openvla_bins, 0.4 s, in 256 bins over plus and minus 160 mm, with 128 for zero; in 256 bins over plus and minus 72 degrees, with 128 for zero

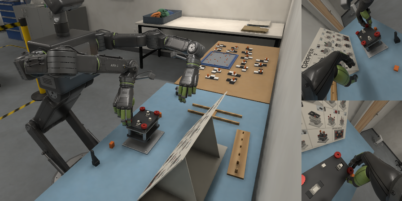R -92 82 956, 2 87 49, -17 49 -86, 30, tips 14 24 124, 23 69 126, 6 70 125, -10 41 62, -22 40 55. L 156 -13 1047, 2 87 49, 40 -46 79, 29, tips 15 -25 124, 23 -69 125, 7 -70 126, -10 -40 66, -22 -39 60. Base. Camera 673, -2 -87 -50

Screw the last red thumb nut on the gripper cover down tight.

129 126 127 128 111 117 79 129 128 128 128 128 128 128 128 128 128 128 130 128 129 130 128 128 128 128 128 128 77 128 128 128 128 128 128 128 128 128 128 128 128 128 128 128 128 128 128
